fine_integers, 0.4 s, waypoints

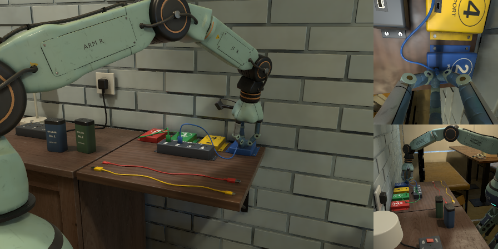R 572 -364 836, 18 9 -98, 81 -59 9, 0, tips 0 -4 145, 2 6 144, -4 1 143. Base. Camera -418 -411 1159, 94 22 -26, 23 -97 1
57241,-36365,83602,27755,14280,3105,0,0,-432,14486,250,644,14397,-403,149,14323,0,0,0

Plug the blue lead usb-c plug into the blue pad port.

57340,-36364,83284,27820,14282,2994,0,0,-628,14652,99,29,14657,-114,64,14622,-68,38,-1
